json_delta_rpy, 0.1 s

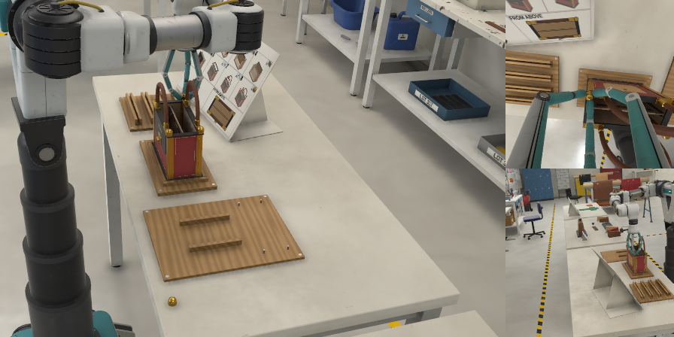R 421 218 161, 0 0 -100, -52 -85 0, 13, tips 0 -14 198, 12 6 199, -10 7 198. Base. Camera -138 -1256 909, 41 75 -53, 90 -43 8

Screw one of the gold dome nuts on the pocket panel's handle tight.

{"arm": {"grip": 0.00}}
